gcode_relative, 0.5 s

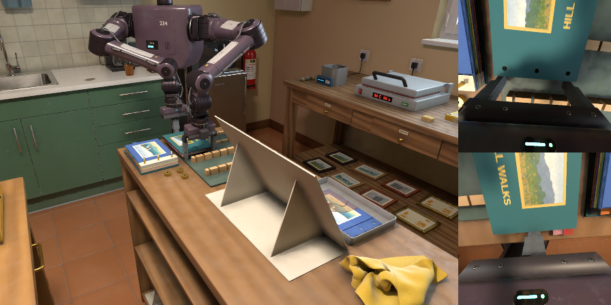R 301 149 27, 8 8 -99, 77 -64 0, 0. L 450 326 28, -7 -8 -99, -77 64 0, 106. Base. Camera 1550 837 603, -85 -30 -43, -33 94 0

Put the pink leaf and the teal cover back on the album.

T1 G91 G1 X0.0 Y0.3 Z32.5
T2 G91 G1 X-0.6 Y-0.4 Z32.9
